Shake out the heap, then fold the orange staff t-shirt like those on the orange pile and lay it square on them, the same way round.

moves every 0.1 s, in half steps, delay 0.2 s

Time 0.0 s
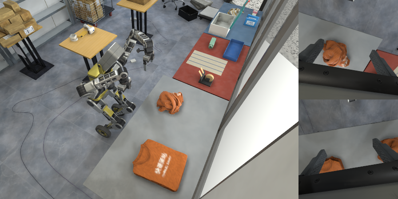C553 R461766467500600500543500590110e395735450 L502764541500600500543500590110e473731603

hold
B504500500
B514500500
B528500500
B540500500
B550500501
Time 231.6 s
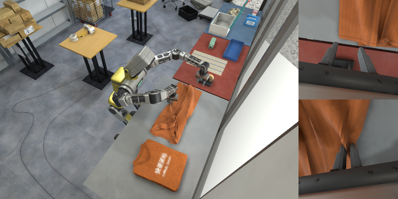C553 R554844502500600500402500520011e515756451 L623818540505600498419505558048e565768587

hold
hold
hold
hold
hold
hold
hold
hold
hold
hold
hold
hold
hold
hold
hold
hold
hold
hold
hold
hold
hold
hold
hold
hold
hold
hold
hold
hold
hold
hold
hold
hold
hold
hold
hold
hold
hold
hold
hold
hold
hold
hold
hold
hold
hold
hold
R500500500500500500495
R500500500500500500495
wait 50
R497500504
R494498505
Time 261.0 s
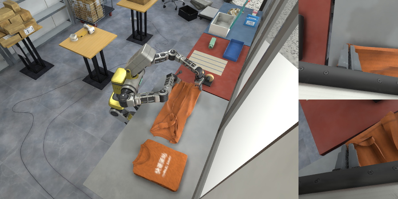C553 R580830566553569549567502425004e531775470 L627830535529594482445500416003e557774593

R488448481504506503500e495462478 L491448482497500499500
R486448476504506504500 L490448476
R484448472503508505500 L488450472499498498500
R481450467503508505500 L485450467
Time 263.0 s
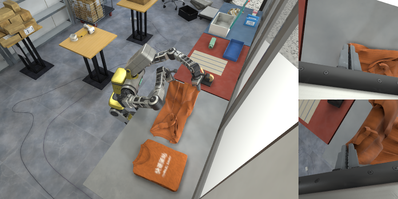C553 R555785521554578532524523406004e513747431 L605786493532593482452500412003e553751563

R467490440498524514500 L469488444501494502500
R471492447498522514500 L472490449501496502500
R475494455499520512500 L478494457501496502500
R480496465498514510500 L484498468
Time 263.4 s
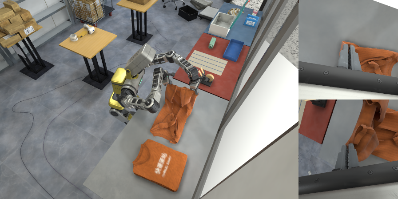C553 R548782508550583522504524403004e507745424 L599783481532594484455500411003e549749550

R486498476499510507500 L488500477500498500500
R494500488 L495500489
hold
hold
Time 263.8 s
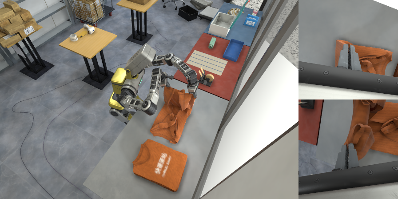C553 R544781501547586517493523403004e504745421 L595783474531594485457500410003e547749545

hold
L502500499
hold
hold
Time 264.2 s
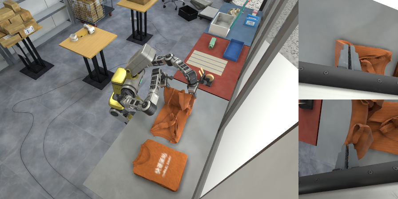C553 R544781501547586517493523403004e504745421 L595783474531594485457500410003e547749545

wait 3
R501500502 L501500502
R500500504 L503500505500498500500 B500500497
R500500504 L504498507 B500500493
R500500504500498500500 L502498508500498500500 B500500490
R501500506 L504500512500498500500 B500500487
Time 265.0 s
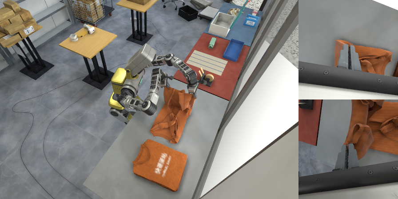C553 R544781501547587517493523403004e503745422 L595783474531594485457500410003e548749544

R504500512500498500500 L506500517500496500500 B500500484
R505500513500496500500 L509500522500494500500 B500500482
R504500516501494502500 L509500527500494500500 B500500480
R504498521501494502500 L511500530500494500500 B500500479
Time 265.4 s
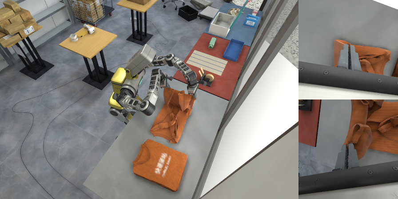C553 R544782499548586515491523403004e500744421 L594783471531594485455500411003e550749544

R505500522500494500500 L513500534500492500500 B500500479
R505500522500492500500 L514500536500492500500 B500500479
R505500522500492500500e507494514 L515500537500492500500 B500500480
R505500522500492500500 L514500536500492500500 B500500481
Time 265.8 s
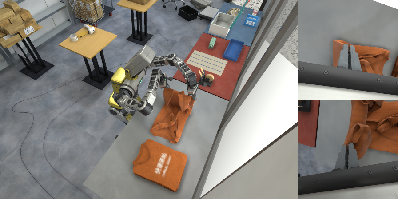C553 R543782498548587515489523403004e496745421 L594783469530594484454500411003e554748544

R505498522500492500500 L512500537500492500500 B500500483
R505498520500494500500 L512500532500494500500 B500500486
R505500520500494500500 L513500529500494500500 B500500489
R504500516 L511500526500494500500 B500500491
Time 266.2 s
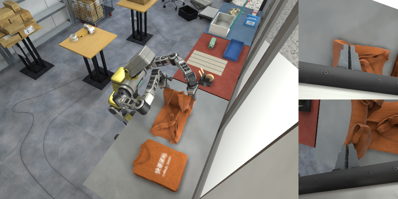C553 R543781498548587515490523403004e493744423 L594783470531594484454500411003e557748546

R502500513501496502500 L508500521500496500500 B500500495
R501500511 L506498517500496500500
R503500510500498500500 L505500515500496500500 B500500499
R502500508500498500500 L505500513 B500500497
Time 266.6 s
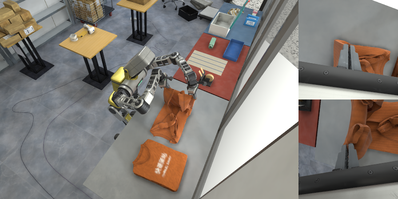C553 R544781499547587516492523403004e493744424 L595783472531594485455500410003e559748548

R501500506500498500500 L504500507500498500500 B500500496
R500500504 L503500505 B500500495
R500498504500498500500 L502500508500498500500 B500500493
R501498506 L503500510 B500500492
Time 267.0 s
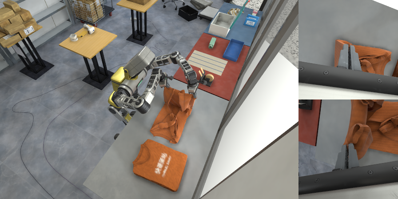C553 R544782500547587516492522403004e493744424 L595783473531594485457500410003e560748549

R502500508500498500500 L506500512500498500500 B500500490
R503500510500498500500 L507500514500496500500 B500500489
R503500510501496502500 L506500517499496498500 B500500488
R502500513501496502500 L506500521499496498500 B500500487
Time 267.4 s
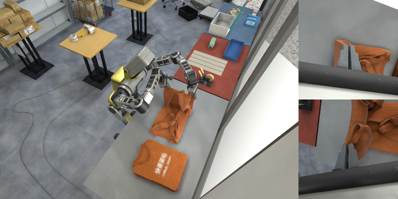C553 R544781500548587516492522403004e491744425 L595783472530594485455500411003e561748548

R503500514500496500500 L507500523500494500500 B500500486
R503500514500496500500 L507500523500494500500e500492518 B500500486
R504500516500496500500 L510498524500494500500 B500500485
R505500518500494500500 L511498526500494500500 B500500484
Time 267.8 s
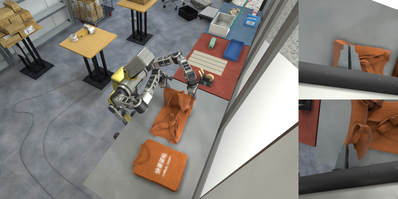C553 R544781499547587515491522403004e488744425 L594783471531594485455500411003e563747549

R505500518500494500500 L510500529500494500500 B500500483
R504500516502494499500 L510500529500494500500 B500500483
R503500519502494499500 L511500530500494500500 B500500483
R504500521501494502500 L512500532500494500500 B500500483
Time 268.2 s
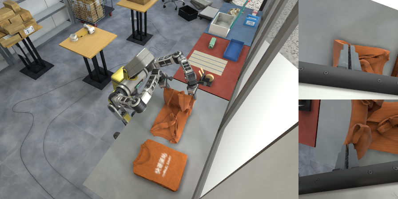C553 R544781498548587515490522403004e485744426 L594783470531594484455500411003e565747549

R505500520501494502500 L512500532500494500500 B500500483
R505500520500494500500 L514500531500492500500 B500500483
R504498521500494500500 L512500532502492499500 B500500483
R504498521500494500500 L512500532502494499500 B500500484
